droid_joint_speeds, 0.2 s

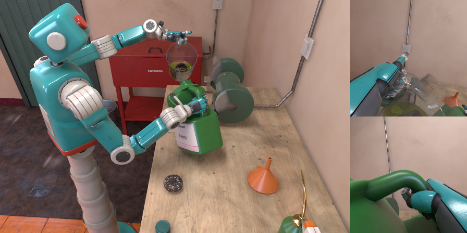R joints 14 8 24 111 31 -30 35, 428 -272 1156, 91 36 -21, 41 -76 50, 0, tips 24 43 68, 13 23 47, 4 22 47, -6 19 44, -14 19 43. L joints 100 -2 -69 26 119 -44 22, 497 -95 1291, -9 -89 -45, -98 17 -14, 0, tips 42 -63 52, 14 -25 42, 3 -25 40, -8 -25 38, -19 -29 37. Torso joints 494. Camera -166 -793 1657, 52 61 -60, 75 -66 -1

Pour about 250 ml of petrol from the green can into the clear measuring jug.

[0.00, 0.00, 0.00, 0.00, 0.00, 0.00, 0.00, 1.00, 0.000, 0.000, 0.000, 0.000, 0.000, 0.000, -0.001, -0.001, 0.009, 0.000, 0.000, 0.000, 0.000, 0.000, 0.000, 0.00, 0.00, 0.00, 0.00, 0.00, 0.00, 0.00, 1.00, 0.000, 0.000, 0.000, 0.000, 0.000, 0.000, 0.000, 0.000, 0.000, 0.000, 0.000, 0.000, 0.000, 0.000, 0.000, 0.000]
